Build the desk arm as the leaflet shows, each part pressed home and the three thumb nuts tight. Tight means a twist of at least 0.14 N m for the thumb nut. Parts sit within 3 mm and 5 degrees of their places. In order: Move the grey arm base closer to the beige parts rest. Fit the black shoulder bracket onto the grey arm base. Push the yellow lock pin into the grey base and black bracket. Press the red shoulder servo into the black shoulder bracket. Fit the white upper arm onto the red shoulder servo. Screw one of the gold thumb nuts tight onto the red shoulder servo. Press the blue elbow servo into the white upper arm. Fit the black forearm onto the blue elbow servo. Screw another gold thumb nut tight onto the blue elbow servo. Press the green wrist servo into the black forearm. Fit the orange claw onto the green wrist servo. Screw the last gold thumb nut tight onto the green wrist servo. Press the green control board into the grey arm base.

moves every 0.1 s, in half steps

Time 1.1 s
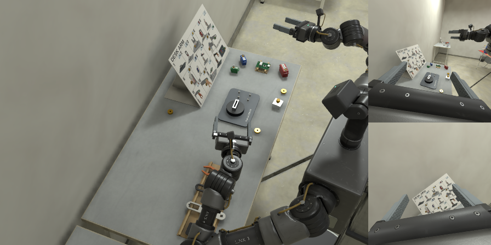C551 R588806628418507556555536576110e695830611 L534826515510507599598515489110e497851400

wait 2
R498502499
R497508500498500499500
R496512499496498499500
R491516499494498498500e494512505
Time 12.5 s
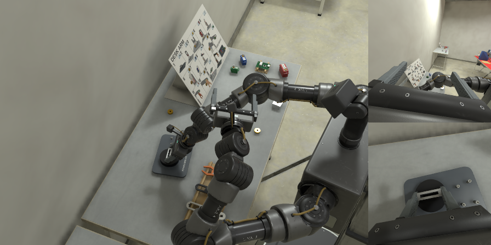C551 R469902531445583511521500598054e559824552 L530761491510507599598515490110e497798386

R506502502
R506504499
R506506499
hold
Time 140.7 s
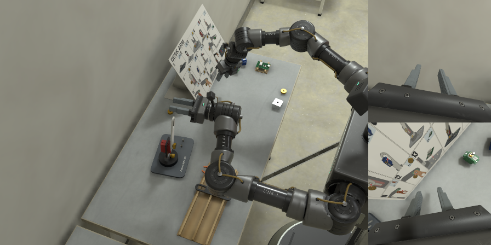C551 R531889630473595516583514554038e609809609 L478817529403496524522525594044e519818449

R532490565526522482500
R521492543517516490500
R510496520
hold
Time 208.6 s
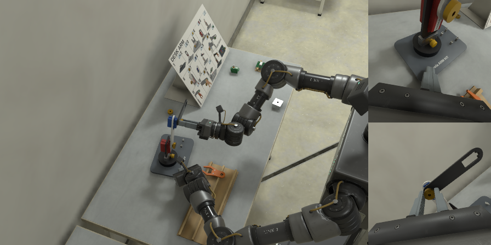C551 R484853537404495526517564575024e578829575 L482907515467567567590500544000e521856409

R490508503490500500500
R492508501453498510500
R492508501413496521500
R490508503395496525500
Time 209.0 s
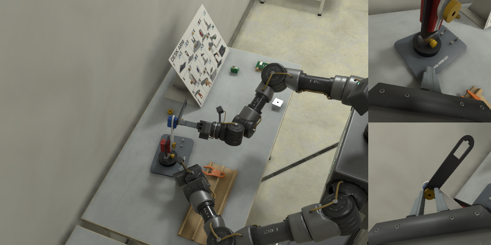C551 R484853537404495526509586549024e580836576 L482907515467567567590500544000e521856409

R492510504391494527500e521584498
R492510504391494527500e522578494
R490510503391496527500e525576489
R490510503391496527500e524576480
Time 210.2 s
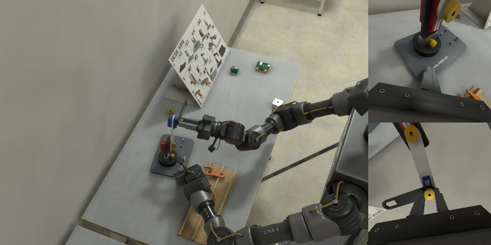C551 R484853537404496526478457413024e595879559 L482907515467567567590500544000e521856409

R489512502390496526500e522542442
R490512503391496527500e522538439
R490512503388496527500e522534437
R490512503388496527500e520528435
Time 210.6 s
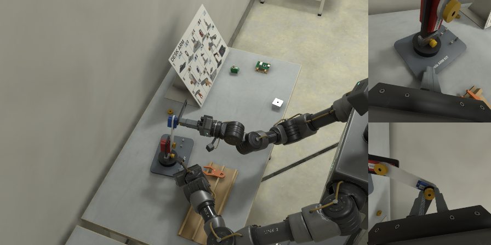C551 R484853537404496526496404473024e599887546 L482907515467567567590500544000e521856409

R490510503391496527500e518522431
R489510505391496527500e513514448
R489510505390496529500e507506478
R490510503390496529500e502502497
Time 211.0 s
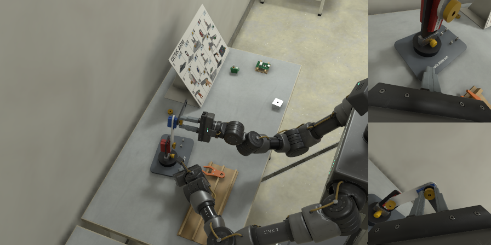C551 R484853537403497526517416552024e601890535 L482907515467567567590500544000e521856409

R489510505390496529500e501502498
R489510505391498527500e500502497
R490510503400498526500e501500498
R490510503435498517500
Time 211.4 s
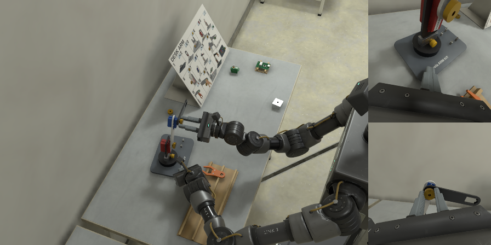C551 R484853537403496526526484595024e601890535 L482907515467567567590500544000e521856409

R490510503476500505500e500500500
hold
hold
R490510503500500497510
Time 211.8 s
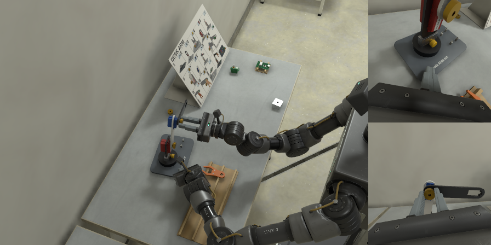C551 R484853537403496526526494596024e601890535 L482907515467567567590500544000e521856409

hold
hold
R490506503
R490506503508500499500
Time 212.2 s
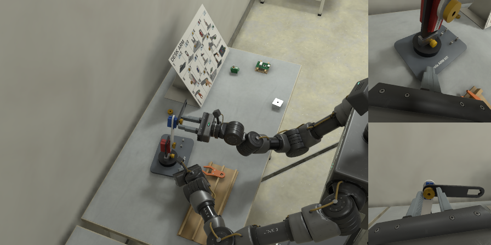C551 R483853537403496526526494596034e601890535 L482907515467567567590500544000e521856409

R490506503545502489500
R490506503587504477500e485484554
R490506503603504471500e482478569
R490508503607504472500e480472567
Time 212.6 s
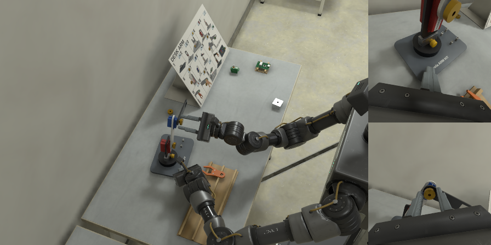C551 R483853537403496526523442578034e599887545 L482907515467567567590500544000e521856409

R492508501607504472500e482468561
R492508501606504471500e480464557
R490506503606504471500e477460555
R490506503608504470500e477456552
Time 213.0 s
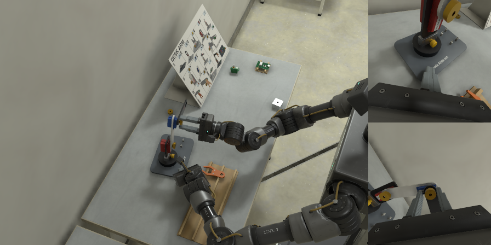C551 R484853537404496526509402520034e595880558 L482907515467567567590500544000e521856409

R490508503607504472500e477452548
R490508503606504471500e478448543
R490506503606504471500e476444540
R492506501606504471500e476442537
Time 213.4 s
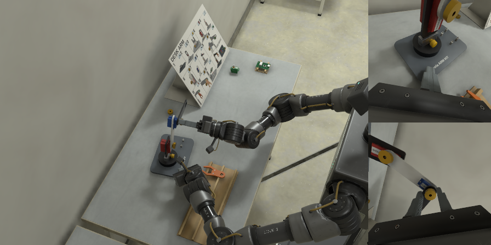C551 R483853537404496526485426435034e590868568 L482907515467567567590500544000e521856409

R492508501608504470500
R490508503607504469500e476434527
R490506500606504471500e475426524
R492506501606504471500e476426520
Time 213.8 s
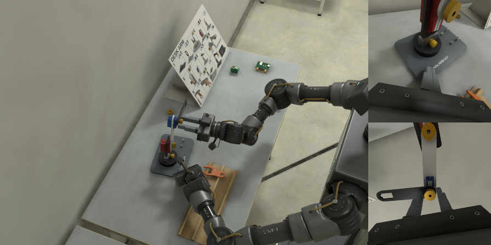C551 R483853537404496526474502404034e585854574 L482907515467567567590500544000e521856409

R492508501606504471500
R490506503606504471500e479422509
R490506500606504471500e482416504
R492506501606504471500e478420499
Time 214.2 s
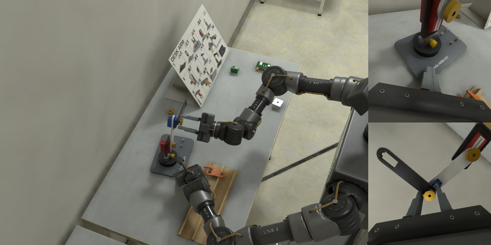C551 R483853537404495526480576438034e580837576 L482907515467567567590500544000e521856409

R492508501606504471500
R492508501606504471500
R492508501606504471500
R492508501606504471500
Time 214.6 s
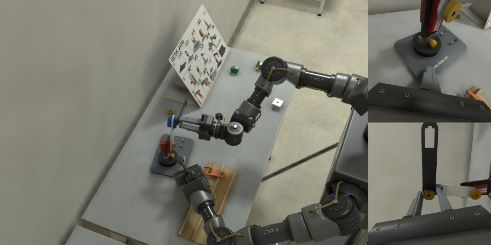C551 R483853537403495526499599515034e577821574 L482907515467567567590500544000e521856409

R492508501606504471500
R492506501599506473466
R490506503560504482500
hold
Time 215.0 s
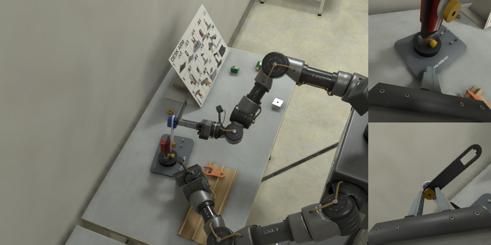C551 R483853537404495526516567573025e576812571 L482907515467567567590500544000e521856409

hold
R492508501492500501500
R492508501455498511500
R492508501413496521500
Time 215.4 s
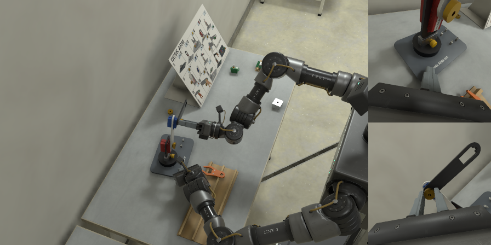C551 R483853537404495526513577563024e576813572 L482907515467567567590500544000e521856409

R490508503395496525500
R489510505390494526500
R490510503390494526500e508560516
R490510503391496527500e511566508
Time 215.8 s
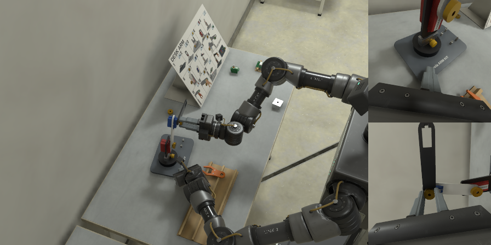C551 R484853537404496526493599488024e578826575 L482907515467567567590500544000e521856409

R490510503391496527500e512576507
R489510505393496528500e519580504
R489510505391496527500e521588498
R489512505390496529500e525586493
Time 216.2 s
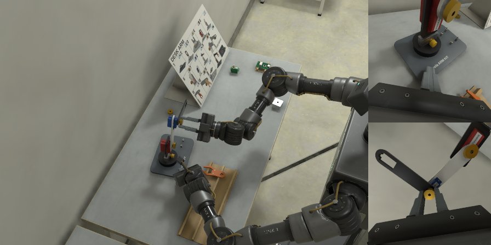C551 R484853537404496527476556421024e581843576 L482907515467567567590500544000e521856409

R489512505391496527500e524582488
R489512505391496527500e525578483
R489512505391496527500e525574479
R489512505391496527500e524570473
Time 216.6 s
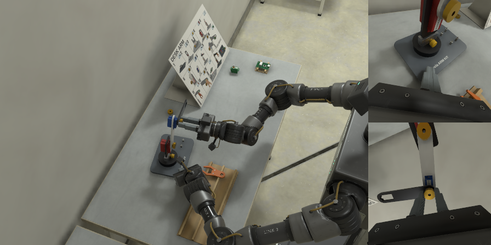C551 R483852537404496526474485404024e587859572 L482907515467567567590500544000e521856409

R490512503392496525500e525566469
R489512502391496527500e526564464
R489512502391496527500e524560460
R490512503390496529500e525556456
